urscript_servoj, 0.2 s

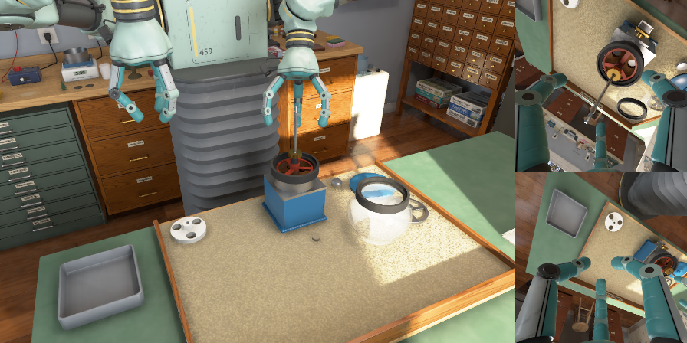R joints 110 40 -90 95 -119 128 98, 498 -223 1137, 0 0 -100, -5 100 0, 36, tips 0 -26 147, 22 13 147, -22 13 147. L joints 112 33 -106 132 -129 78 -125, 450 68 1043, 42 -22 -88, -78 41 -47, 116, tips 0 72 147, 55 -32 147, -54 -32 146. Torso joints 380. Base. Camera 1120 -246 1393, -80 26 -55, 33 94 -3
servoj([1.9286, 0.7060, -1.5637, 1.6556, -2.0727, 2.2302, 1.7034]) # right
rq_move(191) # right
set_thumb([0.000, -0.026, 0.147]) # right
set_index([0.022, 0.013, 0.147]) # right
set_middle([-0.022, 0.013, 0.147]) # right
servoj([1.9621, 0.5753, -1.8531, 2.3083, -2.2512, 1.3680, -2.1872]) # left
rq_move(46) # left
set_thumb([0.000, 0.072, 0.147]) # left
set_index([0.055, -0.032, 0.147]) # left
set_middle([-0.054, -0.032, 0.146]) # left
set_torso([0.380])
set_base([0.000, 0.000, 0.0000])

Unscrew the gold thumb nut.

rq_move(190) # right
set_index([0.023, 0.013, 0.147]) # right
set_middle([-0.023, 0.013, 0.147]) # right
servoj([1.8845, 0.5656, -1.9042, 2.3276, -2.3795, 1.3559, -2.1234]) # left
rq_move(82) # left
set_thumb([0.000, 0.062, 0.147]) # left
set_index([0.045, -0.026, 0.147]) # left
set_middle([-0.043, -0.026, 0.146]) # left
set_base([0.000, 0.000, -0.0003])
